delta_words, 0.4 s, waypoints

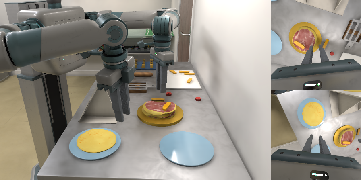R -46 347 602, 6 99 13, 46 -14 88, 28. L 101 389 887, 1 100 -1, -33 1 94, 26. Camera 478, -1 41 91, 100 2 0

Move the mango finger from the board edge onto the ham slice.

R right 0 tipaway 0 L left 6 down 5 away 47 tipaway 1 cw 27 open 10
